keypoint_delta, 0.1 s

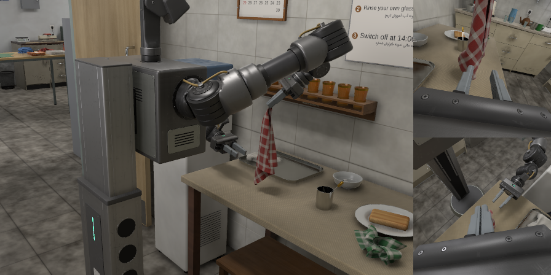R 240 331 1443, -72 70 5, -5 -12 99, 1. L 142 553 1524, 62 21 -76, -77 0 -63, 34. Base. Camera 689, 1 31 95, 100 -2 0

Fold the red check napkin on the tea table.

R500500500499499504500500495 B500500500
